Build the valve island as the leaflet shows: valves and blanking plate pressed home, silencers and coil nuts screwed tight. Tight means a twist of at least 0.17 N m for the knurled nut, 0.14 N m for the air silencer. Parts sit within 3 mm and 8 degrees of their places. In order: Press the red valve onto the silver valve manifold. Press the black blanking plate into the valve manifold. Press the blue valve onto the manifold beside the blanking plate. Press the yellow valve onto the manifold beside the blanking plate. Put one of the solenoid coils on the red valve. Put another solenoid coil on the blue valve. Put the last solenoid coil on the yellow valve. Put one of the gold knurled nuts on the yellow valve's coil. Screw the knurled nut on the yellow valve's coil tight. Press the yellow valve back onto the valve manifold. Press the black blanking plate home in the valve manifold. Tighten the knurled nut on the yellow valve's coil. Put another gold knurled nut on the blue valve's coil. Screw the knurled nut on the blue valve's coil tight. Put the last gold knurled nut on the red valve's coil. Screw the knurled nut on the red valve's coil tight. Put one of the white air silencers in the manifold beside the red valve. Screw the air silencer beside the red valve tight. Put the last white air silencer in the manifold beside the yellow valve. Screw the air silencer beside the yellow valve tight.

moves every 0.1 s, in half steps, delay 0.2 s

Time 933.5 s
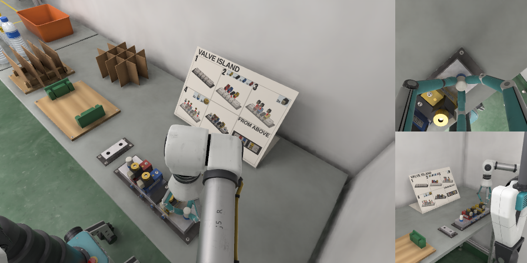C548 R495657311499600498450498413017t500485699i514507699m488508699e490590224

R496496500t500510497i486496496m511492496
Rt500511497i485495495m512492495
Rt500507498i490497497m508495497
Rt500502499i498499499m502499499
Rt500499500i501500500m499500500
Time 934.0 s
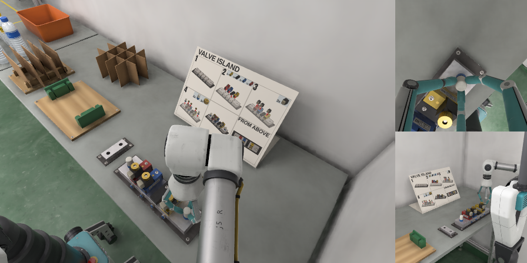C548 R495657311499600498447498415021t500483699i515507699m486508699e490590224

Rt500498500i501501500m499501500
Rt500498500i501501500m498501500
Rt500498500i502502500m498501500
Rt500498500m497501500
Rt500498500m497501500
Ri501501500m498501500
Rt500499500i501501500
R498498500500490500500
R498498500500458500500
R498498500500424500500
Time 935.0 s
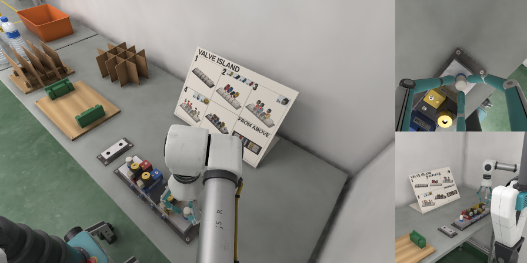C548 R495657311499600498447498415028t500480699i518510700m482510699e490590224

R496496500500404500500
R496496498500398500500
R496498498500396500500
R496498500500402500500
